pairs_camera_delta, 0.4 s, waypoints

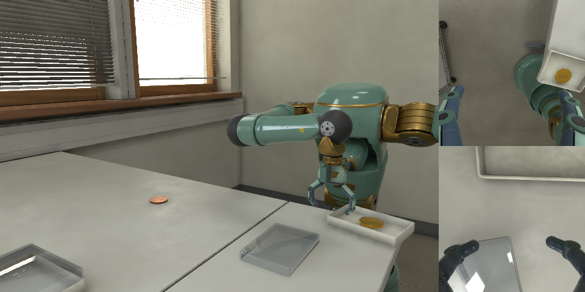R 229 131 672, 2 98 20, 73 12 -68, 57, tips 0 -34 89, 0 34 89. L 436 -2 546, 2 98 20, -80 -10 59, 83, tips 0 50 96, 0 -49 97. Camera 331, -2 -98 -20

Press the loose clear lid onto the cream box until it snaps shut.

R: position x=-82 y=+14 z=-34 rotation rx=-0.1 ry=-5.1 rz=-0.8 grip=+1 thumb thumb_x=+0 thumb_y=+0 thumb_z=+0 index index_x=+0 index_y=+0 index_z=+0 | L: position x=+0 y=+0 z=+0 rotation rx=-0.1 ry=+0.0 rz=-0.1
